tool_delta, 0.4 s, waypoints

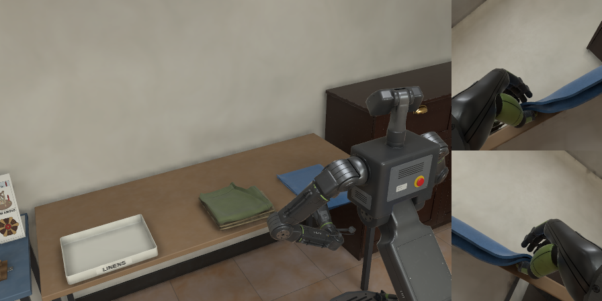R 551 1147 1735, -54 31 79, -17 -95 26, 25, tips 15 25 124, 21 65 125, 4 64 125, -13 62 122, -27 68 109. L 345 1148 1645, -24 31 92, 8 95 -30, 21, tips 15 -26 125, 21 -64 125, 4 -60 126, -12 -65 121, -27 -65 109. Base. Camera 1166, -3 45 89, 100 6 0

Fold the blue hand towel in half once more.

R500500500500500500486t500508500i500494500m500492500r500490499l500492500 L500500500500500500482t500490500i500509500m500510500r500506500l500508500 B500500500
